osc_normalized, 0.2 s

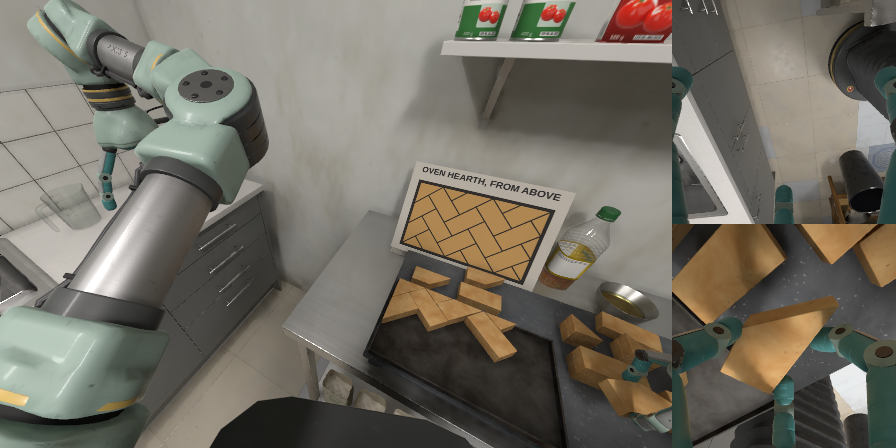R 300 -482 146, 8 0 -100, -100 -3 -8, 54, tips 0 -44 147, 25 16 145, -28 16 146. L 485 433 379, 0 0 -100, 0 -100 0, 142, tips 0 82 147, 71 -41 147, -71 -41 147. Base. Camera 110 10 625, 77 11 -63, 14 -99 0

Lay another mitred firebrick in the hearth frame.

[0.201, 0.158, -0.013, -0.001, -0.009, 0.148, 0.44, 0.000, 0.000, 0.000, -0.040, 0.023, -0.003, 0.047, 0.026, -0.001, -0.002, 0.001, 0.001, 0.000, 0.000, 0.000, -1.00, 0.000, 0.000, 0.000, 0.000, 0.000, 0.000, 0.000, 0.000, 0.000, 0.000, 0.000, 0.000]
